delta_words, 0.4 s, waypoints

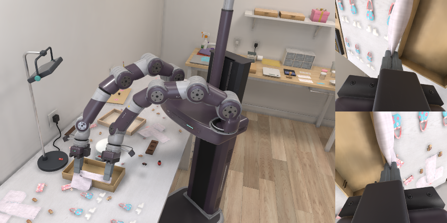R -353 904 948, -9 93 -35, -25 -36 -90, 5. L -209 904 910, -14 84 -53, 22 55 81, 6. Base. Camera 986, 4 51 86, 100 -7 0

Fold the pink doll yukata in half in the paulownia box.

R right 5 down 11 away 19 tipaway 1 close 5 L right 6 down 12 away 20 tipnear 3 tipleft 1 open 1 B500500500
